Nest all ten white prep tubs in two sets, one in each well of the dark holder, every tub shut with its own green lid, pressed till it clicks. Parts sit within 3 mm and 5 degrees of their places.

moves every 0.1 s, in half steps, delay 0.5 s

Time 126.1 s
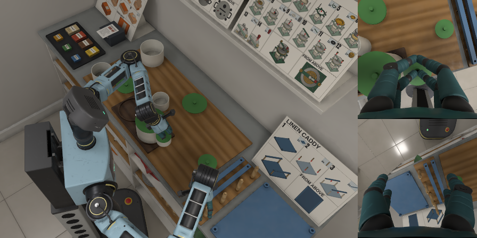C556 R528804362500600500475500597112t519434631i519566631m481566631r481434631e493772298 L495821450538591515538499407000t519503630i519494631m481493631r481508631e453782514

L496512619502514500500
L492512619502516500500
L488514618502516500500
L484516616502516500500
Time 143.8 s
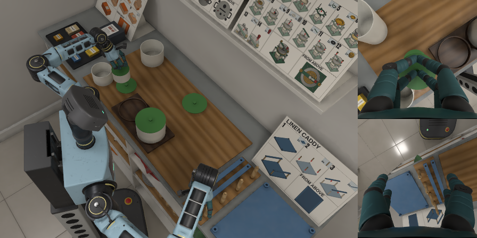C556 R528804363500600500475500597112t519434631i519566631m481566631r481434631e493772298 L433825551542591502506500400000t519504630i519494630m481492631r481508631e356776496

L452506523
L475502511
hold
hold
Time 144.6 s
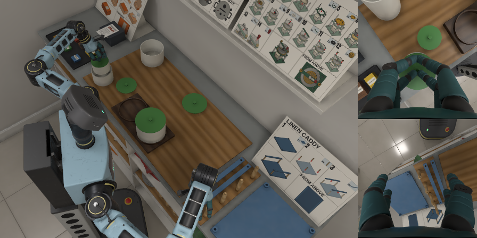C556 R528804363500600500475500597112t519434631i519566631m481566631r481434631e493771298 L406827565541591502506500400000t519504630i519494630m481492631r481508631e354780493

L498566498
L498574498
L498570498
L500552496
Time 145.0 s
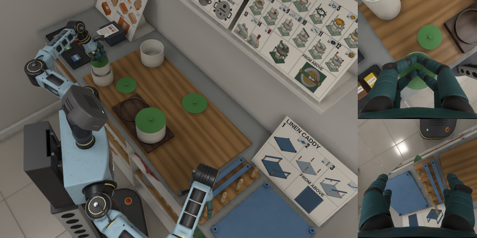C556 R528804363500600500475500597112t519434631i519566631m481566631r481434631e493771298 L406828565541591502506500400000t519504630i519494630m481492631r481508631e354780493

L500534496
hold
hold
hold
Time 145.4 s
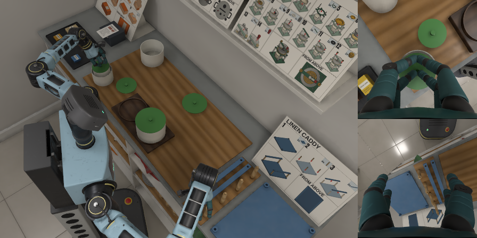C556 R528804363500600500475500597112t519434631i519566631m481566631r481434631e493771298 L405839565541591502506500400000t519504630i519494630m481492631r481508631e354782493

L498498498
hold
hold
L500502498
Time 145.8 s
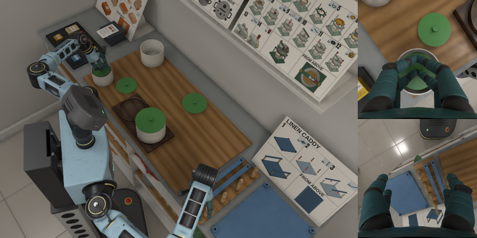C556 R528804363500600500475500597112t519434631i519566631m481566631r481434631e493771298 L405846565541591502506500400000t519504630i519494630m481492631r481508631e354784494

L502506498
L500508498
L500508498t500477484i500535472m500537471
Lt500484490i500527481m500529480r500471481
Lt500499498i500507495m500510494r500490494
Lt500510501i500492500m500495499r500506499
Lt500511501i500490501m500492500r500508500
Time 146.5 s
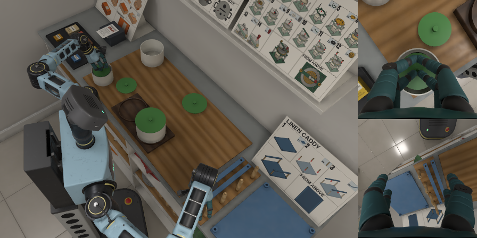C556 R528804363500600500475500597112t519434631i519566631m481566631r481434631e493771298 L405846565541591502506500400000t519504630i519494630m481492631r481508631e354784494

Lm500491501r500509501
Lt500504501m500492501
Lm500497501r500502501
Lm500500501
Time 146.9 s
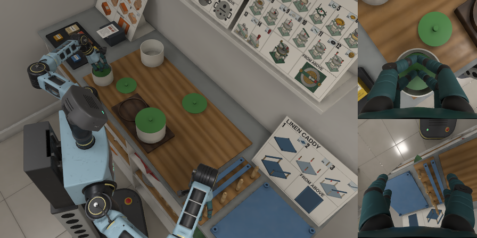C556 R528804362500600500475500597112t519434631i519566631m481566631r481434631e493771298 L406847565541591503506500400000t519505630i519494630m481492631r481508631e354785494

Lm500501500
hold
Lm500501500
hold
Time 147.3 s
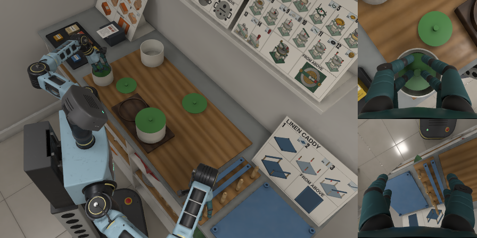C556 R528804363500600500475500597112t519434631i519566631m481566631r481434631e493771298 L406848565541591502506500400013t519515631i519485631m481484631r481516631e354785494

hold
L504486496
L511474493
L537466484e500490502
L562470473500502500500e503490506
L587484465e507496511
L600500459e512498519
L604524459500500500500
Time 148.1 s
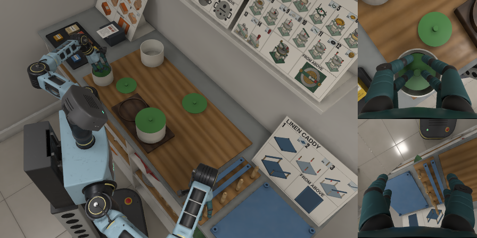C556 R528804363500600500475500597112t519434631i519566631m481566631r481434631e493771298 L406846565541591503506500400014t519515631i519485631m481484631r481516631e354785494

L598544460
L587556465
L571560470
L548552479
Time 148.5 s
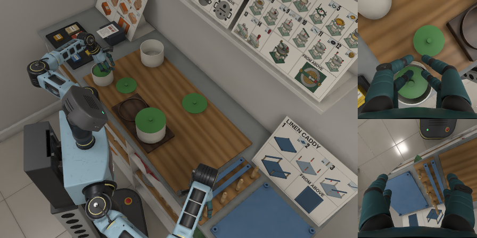C556 R528804362500600500475500597112t519434631i519566631m481566631r481434631e493771298 L417842561540591502506500400014t519515631i519485631m481484631r481516631e355783494

L529538487
L511520493
hold
hold
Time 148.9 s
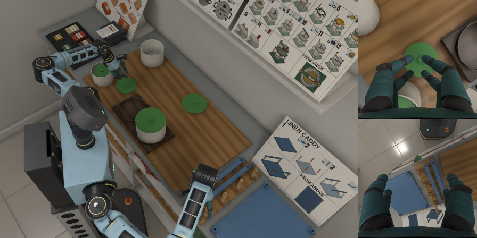C556 R528804363500600500475500597112t519434631i519566631m481566631r481434631e493771298 L434850554540592502506500400014t519515631i519485631m481484631r481516631e358782500

hold
L500508498e502510502
L500516498
L498522498
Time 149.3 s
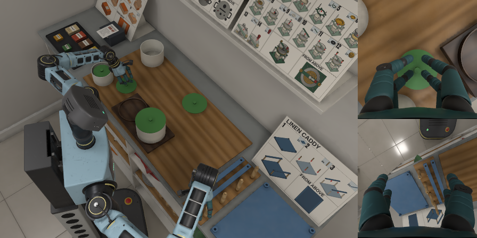C556 R528804363500600500475500597112t519434631i519566631m481566631r481434631e493771298 L439856552540592502506500400014t519515631i519485631m481484631r481516631e362783504

L498520500
L498516500
L498512498
hold
hold
